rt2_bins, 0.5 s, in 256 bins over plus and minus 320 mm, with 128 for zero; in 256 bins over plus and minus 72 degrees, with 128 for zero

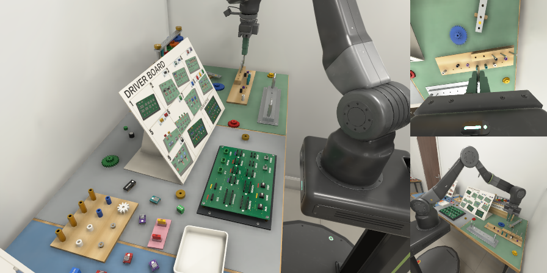R 426 -519 955, 0 0 -100, -7 -100 0, 5. Camera 305 602 1372, 20 -76 -62, -97 -26 1

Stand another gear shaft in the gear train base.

0 102 164 136 128 128 55 255
